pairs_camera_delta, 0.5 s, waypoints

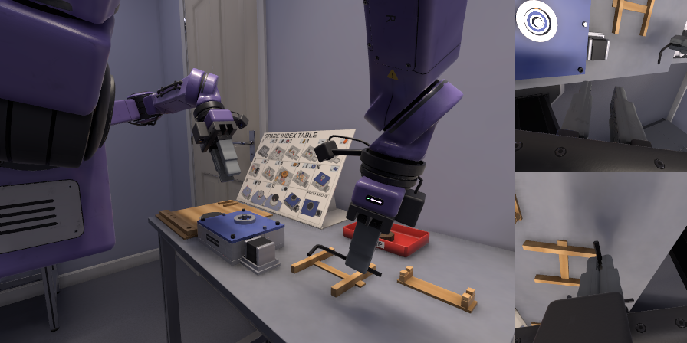R 141 122 356, -13 93 34, -57 21 -80, 5. L -58 3 522, 33 90 -27, 46 -41 -79, 24. Base. Camera 253, -2 -99 -14

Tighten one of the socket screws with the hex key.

R: position x=-95 y=-66 z=+72 rotation rx=+16.5 ry=+10.4 rz=+24.6 grip=-4 | L: position x=+35 y=-26 z=-40 rotation rx=-13.4 ry=-1.8 rz=-7.4 | base forward=+0 left=+0 turn_left=+0.0
